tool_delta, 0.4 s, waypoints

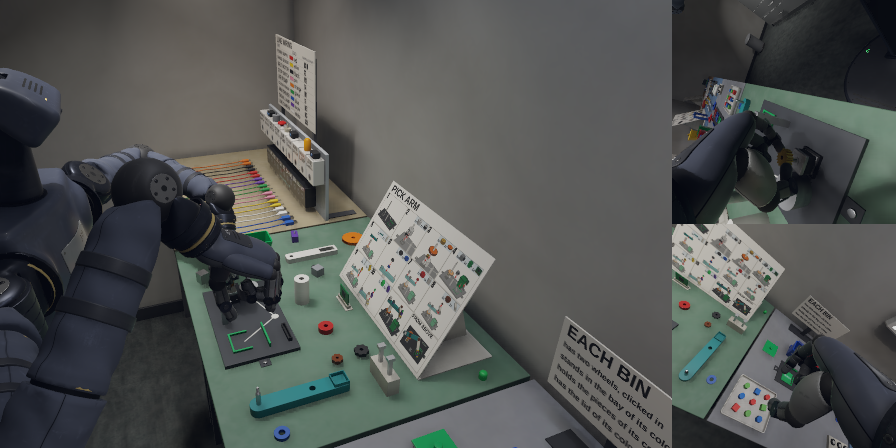R -111 424 561, 0 100 0, 93 0 37, 23, tips 14 21 124, 15 74 125, 6 43 74, -10 40 66, -21 39 59. L -250 733 1054, 31 95 -4, 13 0 99, 7, tips 18 -31 106, 18 -61 108, 6 -45 63, -10 -43 56, -22 -42 51. Base. Camera 788, 1 47 88, 100 -1 0

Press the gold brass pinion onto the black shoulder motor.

R500500500500500500501t500500500i500500500m500500499r500500500l500500500 L499502504502501499496t500499499i501505497m500500501r500500501l500500500 B500500500
